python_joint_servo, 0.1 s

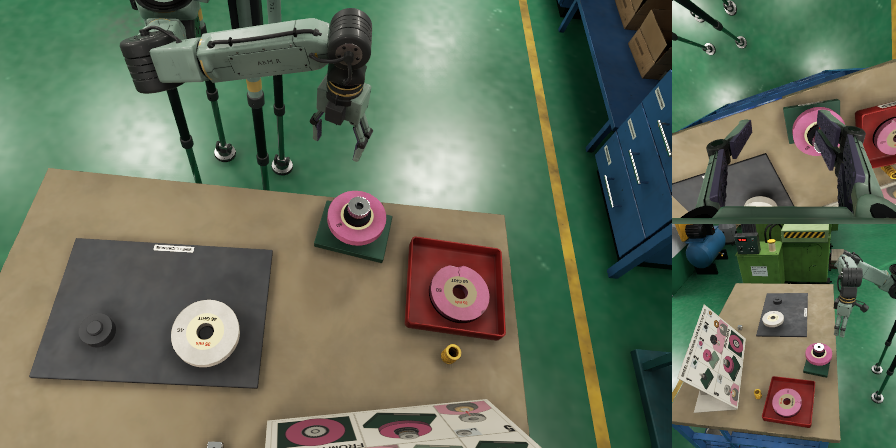R joints -17 120 -79 75 117 -106 109, 493 463 200, 1 0 -100, 18 98 0, 80. Torso joints 577. Camera 1104 543 951, -49 -5 -87, -22 97 7
arm.servo_j([-0.288, 2.088, -1.383, 1.318, 2.038, -1.855, 1.906])
arm.gripper.move(0.080)
torso.move(0.577)

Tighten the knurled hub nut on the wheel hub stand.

arm.servo_j([-0.289, 2.063, -1.345, 1.329, 2.017, -1.882, 1.930])
torso.move(0.578)
